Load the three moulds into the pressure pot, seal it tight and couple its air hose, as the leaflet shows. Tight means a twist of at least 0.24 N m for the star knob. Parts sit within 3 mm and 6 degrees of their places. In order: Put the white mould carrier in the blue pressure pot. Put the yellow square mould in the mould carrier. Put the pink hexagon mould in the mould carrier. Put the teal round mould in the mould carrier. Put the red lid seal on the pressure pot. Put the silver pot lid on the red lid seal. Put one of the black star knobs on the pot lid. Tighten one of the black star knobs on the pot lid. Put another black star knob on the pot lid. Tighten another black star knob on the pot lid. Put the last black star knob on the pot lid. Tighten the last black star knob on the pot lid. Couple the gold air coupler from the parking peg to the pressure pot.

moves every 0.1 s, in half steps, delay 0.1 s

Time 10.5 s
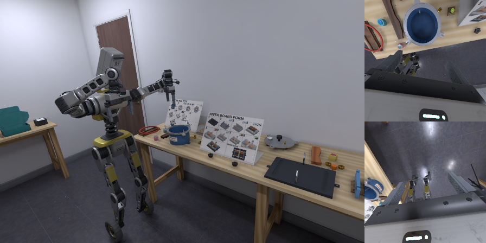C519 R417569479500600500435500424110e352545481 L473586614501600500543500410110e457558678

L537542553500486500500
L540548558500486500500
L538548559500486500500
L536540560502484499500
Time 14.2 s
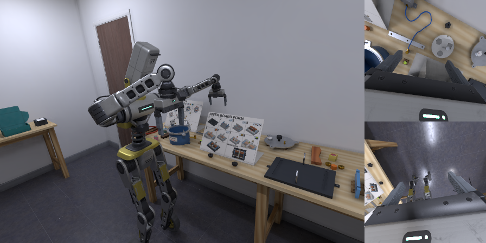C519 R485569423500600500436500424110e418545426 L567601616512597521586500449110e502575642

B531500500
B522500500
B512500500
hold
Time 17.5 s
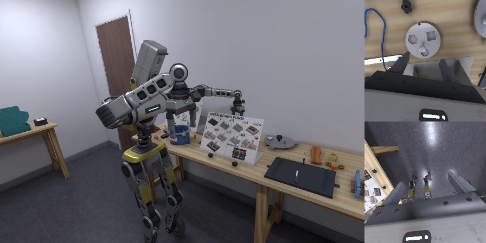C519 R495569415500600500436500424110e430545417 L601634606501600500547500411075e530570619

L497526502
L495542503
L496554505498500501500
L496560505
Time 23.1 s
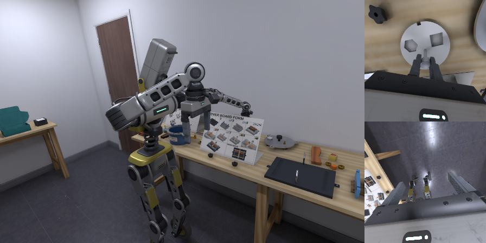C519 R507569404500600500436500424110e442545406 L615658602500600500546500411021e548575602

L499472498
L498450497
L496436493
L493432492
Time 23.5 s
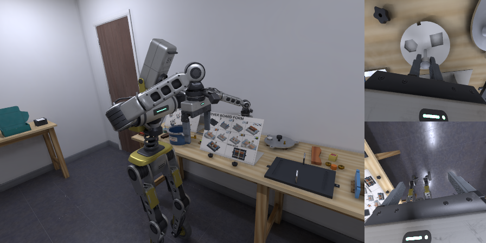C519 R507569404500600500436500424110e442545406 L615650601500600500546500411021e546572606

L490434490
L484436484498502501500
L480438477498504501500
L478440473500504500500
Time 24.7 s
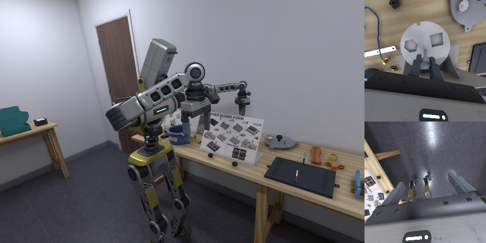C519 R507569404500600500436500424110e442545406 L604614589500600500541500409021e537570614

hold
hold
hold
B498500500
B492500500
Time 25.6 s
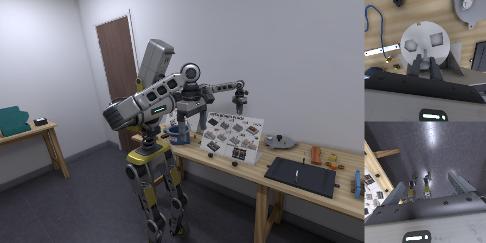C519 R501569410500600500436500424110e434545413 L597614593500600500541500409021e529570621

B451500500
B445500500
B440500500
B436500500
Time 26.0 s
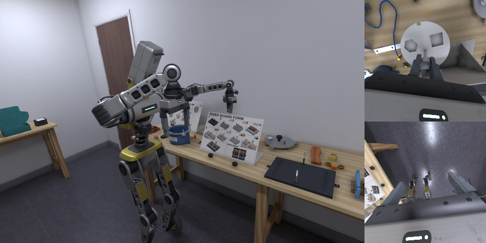C519 R484569424500600500436500424110e416545428 L580614608500600500541500409021e510570636

B433500500
B432500500
B431500500
L500498500 B432500500
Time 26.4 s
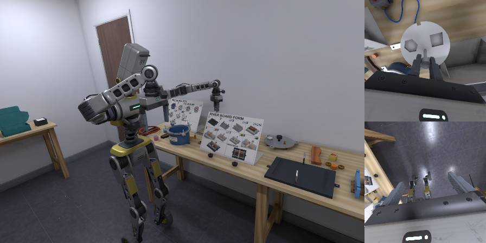C519 R461569443500600500436500424110e393545447 L557614627500600500541500409021e488570656

B434500500
B437500500
B441500500
B447500500
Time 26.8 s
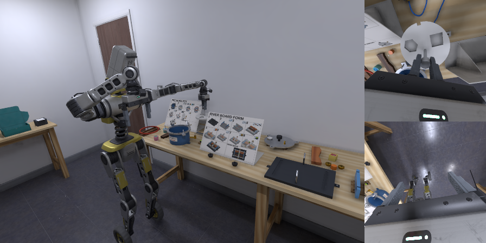C519 R439568462500600500436500424110e372545465 L535613646500600500541500409021e466570674

B453500500
B460500500
B467500500
B476500500
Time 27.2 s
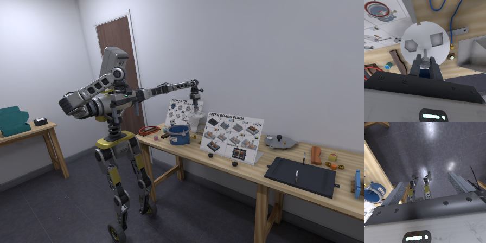C519 R425568473500600500436500424110e360545475 L521613657500600500541500409021e455570683

B485500500
B494500500
hold
hold
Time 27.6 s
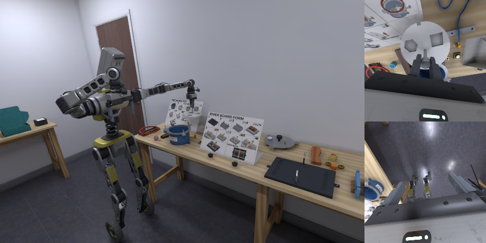C519 R419568478500600500436500424110e355545480 L515613662500600500541500409021e449570688

hold
hold
L490498490
L479498480
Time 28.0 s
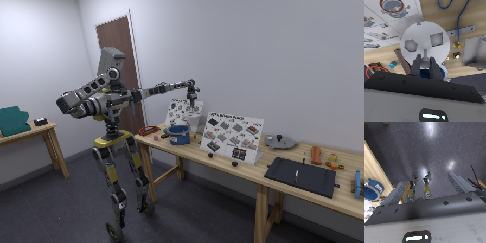C519 R419569478500600500436500424110e355545479 L516613661500600500541500409021e449570688

L467498466
L458498455
L453500449
L451500450
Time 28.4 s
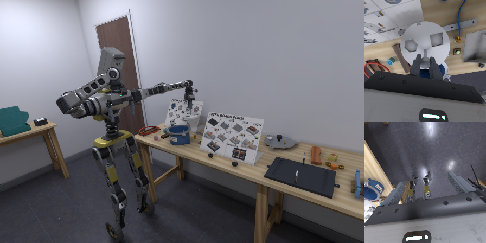C519 R419569478500600500436500424110e355545480 L509613655501600500541500409021e447570690

L450500452
L451498450
L450498448
L450500448
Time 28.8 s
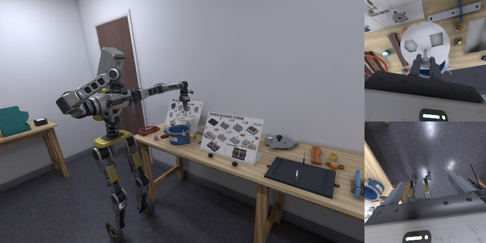C519 R419569478500600500436500424110e355545480 L497614642501600500541500409021e445570691

L451504450
L453510449
L456520451
L461530455
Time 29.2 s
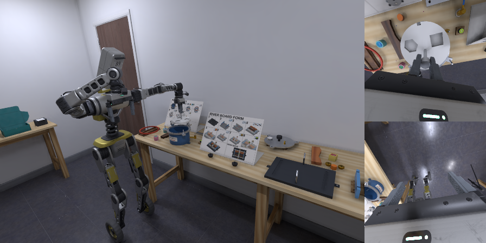C519 R419569478500600500436500424110e355545480 L487615631501600500541500409021e447570690

L473536469
L486538483
L494532494
L497524499
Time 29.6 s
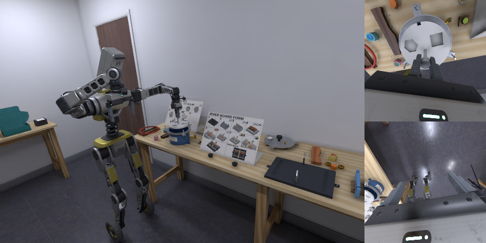C519 R419569478500600500436500424110e355545480 L482624625500600500541500409021e448570689

L498512501
hold
L500498500
hold
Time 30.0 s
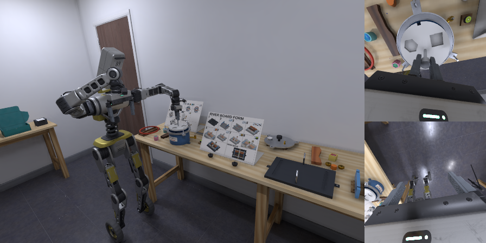C519 R419569478500600500436500424110e355545480 L481626625500600500541500409021e448570689

hold
hold
L502498499
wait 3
L500506500
L499514498
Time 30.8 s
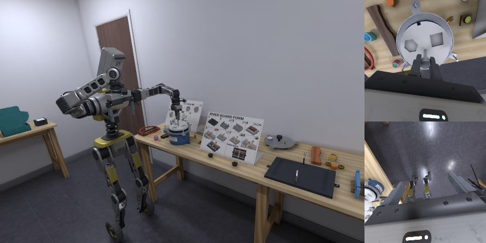C519 R419569478500600500436500424110e355545480 L482626625500600500541500409021e448570689

L500524500
L500532500
L500534500
L500534500
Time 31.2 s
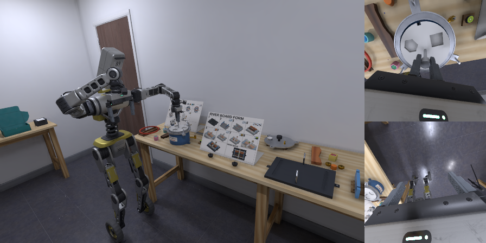C519 R419569478500600500436500424110e355545480 L482631625500600500541500409021e448570688

L500534500
L499536503
L499536503
L500536500
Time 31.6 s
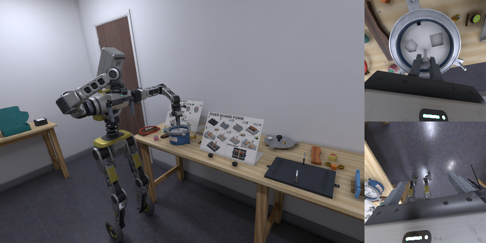C519 R419569478500600500436500424110e355545480 L482641625500600500541500409021e449570688

L501532497
L502526499
L501518502
L498512501
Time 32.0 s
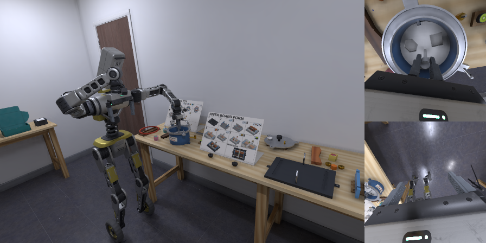C519 R419569478500600500436500424110e355545480 L482647625500600500541500409021e451571686

hold
L500502500
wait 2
L502504499
L502510499
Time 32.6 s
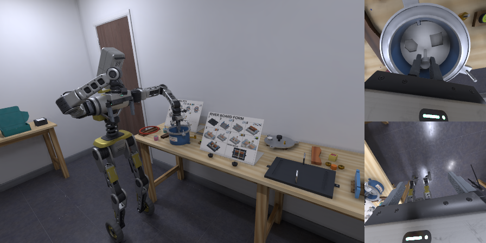C519 R419569478500600500436500424110e355545480 L482648625501600500541500409021e451571686

L502518499
L504524500
L507528501
L513530502
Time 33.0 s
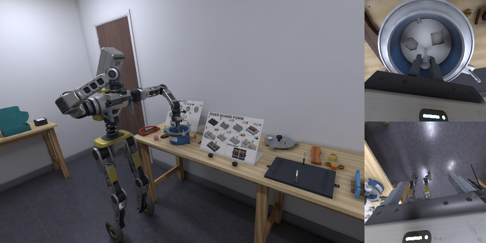C519 R419568478500600500436500424110e355545480 L480650624500600499540500408021e451571686

L518532504
L523530503
L524528505
L521528504
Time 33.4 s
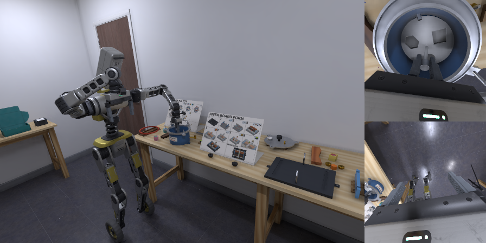C519 R418568478500600500436500424110e355545480 L479653624500600499540499408021e452572685

hold
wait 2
L515518503
L513512502
L510506501
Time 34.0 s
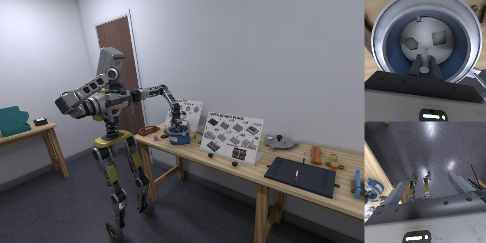C519 R419568478500600500436500424110e355545480 L480654624499600499540499408021e452572685

L505500502
L503494501501500502500
L503488501499502507500
L503488501497502511500
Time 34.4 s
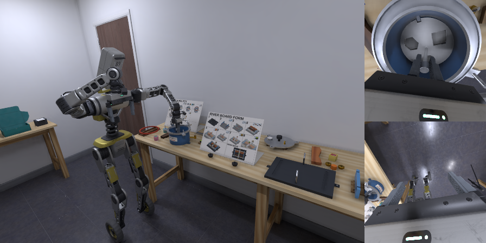C519 R419569478500600500436500424110e355545480 L480653624498600499540500408021e452572685

L504490500496502514500
L504490500497502515500
L504488500496502514500
L504490500497502511500
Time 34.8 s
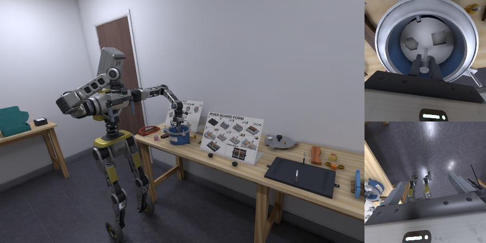C519 R419568478500600500436500424110e355545480 L481651624487599497538502408021e453572684

L504492500497502511500
L503494501498502508500
L502494499498502505500
hold
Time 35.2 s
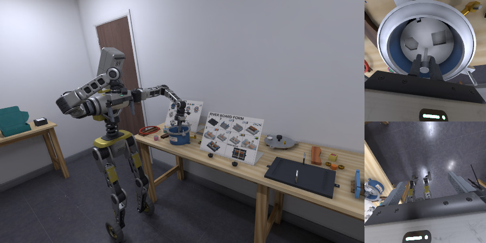C519 R419568478500600500436500424110e355545480 L482650625481598495537503407021e454572683

hold
hold
L501502502
L499504503497500499500
L499508503
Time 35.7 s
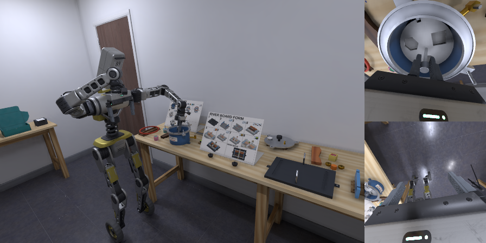C519 R419569478500600500436500424110e355545480 L482650625480598495537503407021e454572683

L501512502
L501512502
L500510500
L500508500
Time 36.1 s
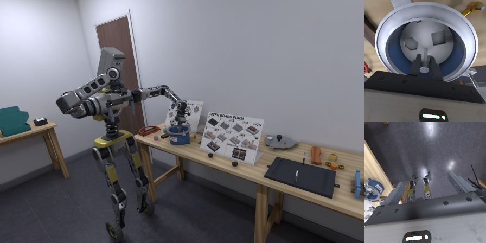C519 R419569478500600500436500424110e355545480 L482652625480598494537502407021e454572683

L500504500
hold
L500500500
hold
hold
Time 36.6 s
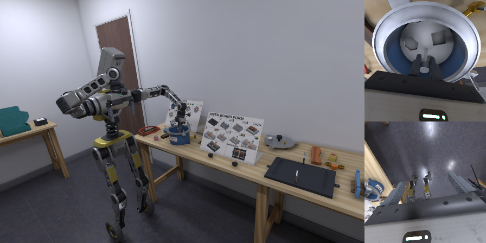C519 R419569478500600500436500424110e355545480 L482653625480598494537502407021e454572683

L500500500
L500502500
L498506501
L498510501
L500512500
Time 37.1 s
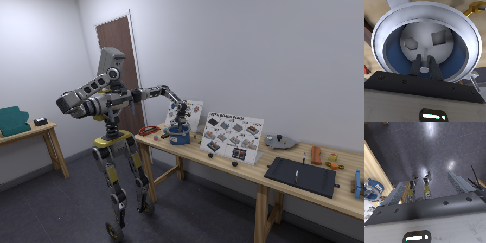C519 R419569478500600500436500424110e355545480 L482654625480598494537502407021e455573683

L500510500
L500508500
L500508500
L500506500
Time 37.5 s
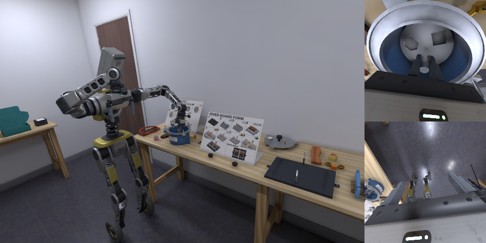C519 R419569478500600500436500424110e355545480 L482657625480598494537502407021e455573682

L500504500
hold
hold
hold
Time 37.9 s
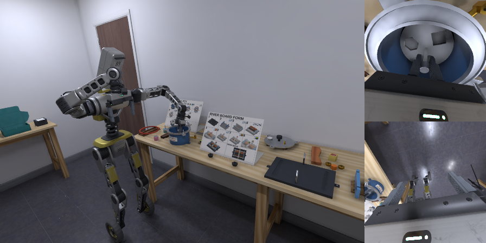C519 R419569478500600500436500424110e355545480 L482658625480598494537502407021e455573682

hold
L500500500500500500524
hold
hold
hold
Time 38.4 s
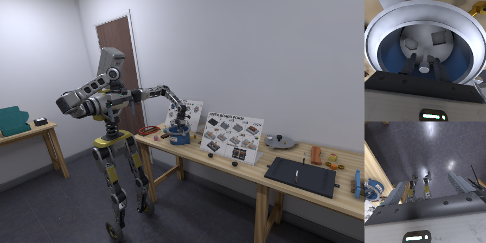C519 R419569478500600500436500424110e355545480 L482658625480598494537502407045e455573682

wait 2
L500488500500500500540
L502472499
L503452498502498499500
L502442499503494496500
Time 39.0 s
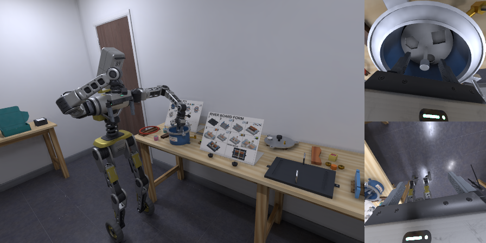C519 R419569478500600500436500424110e355545480 L482654625480598494537502407085e454572683

L500444500504486491500
L499452498505480488500
L496458497507476487500
L496460497507476484500
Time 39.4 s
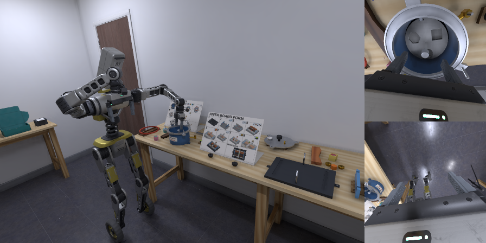C519 R419569478500600500436500424110e355545480 L482643625487599495546502411085e451571686

L495464496506478485500
L497468495505482488500
L498476497505486493500
L499484498504490495500
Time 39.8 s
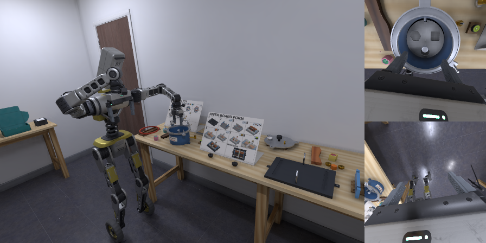C519 R419569478500600500436500424110e355545480 L481634624499600499561500421085e449569688

L500492500
hold
hold
L507488508500498500490
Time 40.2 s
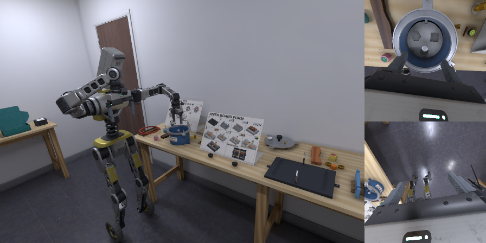C519 R419569478500600500436500424110e355545480 L481633624500600500563500423085e449569688

L515472519500496500500
L527454531500494500500
L536440539500492500500
L539438545500492500500
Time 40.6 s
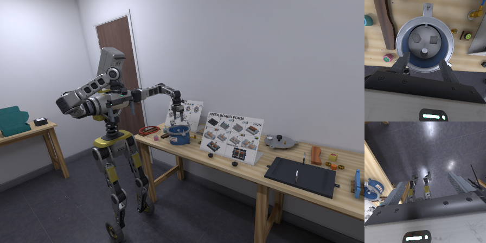C519 R419569478500600500436500424110e355545480 L485625629500600500566500425075e446569690

L540442546500492500500
L544452549500494500500e495504503
L547460554500494500500
L551468558500494500500
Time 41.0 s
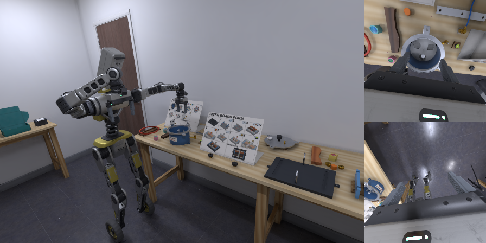C519 R419569478500600500436500424110e355546480 L495613639500600499570500429075e445569691

L555474561502494499500
L555482561502494499500
L553486562502494499500
L548486558500494500500
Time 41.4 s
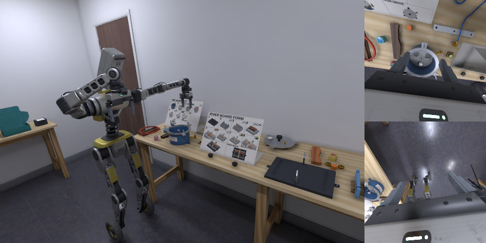C519 R419568478500600500436500424110e355546480 L505608651500600500573500432075e446569690

L542486550500494500500
L534490536502496499500
L524492526
L511496512
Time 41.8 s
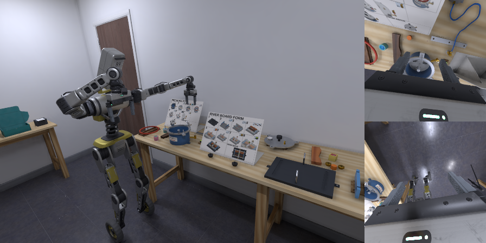C519 R419569478500600500436500424110e355546480 L515605663500600500576500435075e450569687

hold
hold
B501500500
B503500500
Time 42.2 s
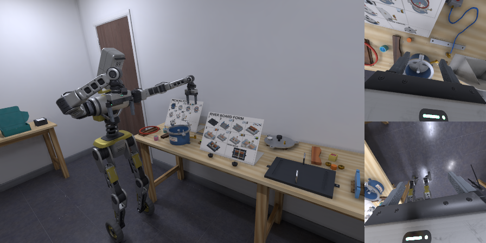C519 R419569478500600500436500424110e355546480 L515605663500600500576500434075e450569687

B507500500
B511500500
B516500500
B521500500
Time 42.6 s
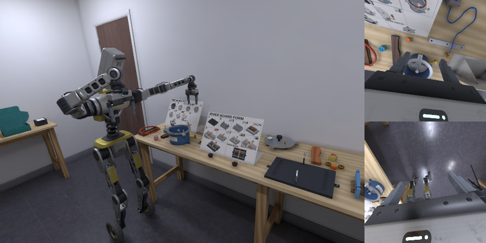C519 R422568476500600500436500424110e358546477 L518605661500600500576500435075e453569684

B526500500
B530500500
B534500500
B538500500
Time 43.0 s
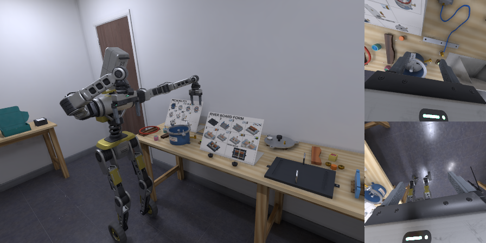C519 R431568468500600500436500424110e368546469 L527605654500600500576500435075e463569676

B542500500
B546500500
B549500500
B553500500
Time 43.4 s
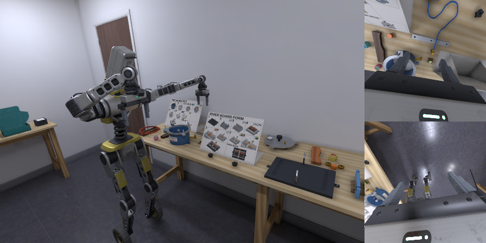C519 R444568457500600500436500424110e379546459 L540605643500600500576500435075e474569667

B556500500
B559500500
B562500500
B565500500
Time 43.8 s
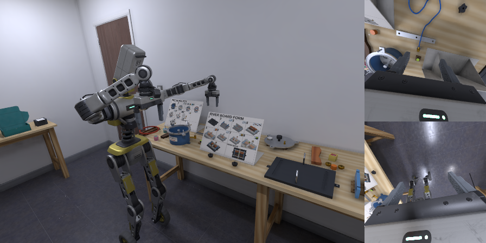C519 R465568439500600500436500424110e403546439 L561605625500600500576500435075e498569647

B567500500
B569500500
B570500500
B572500500
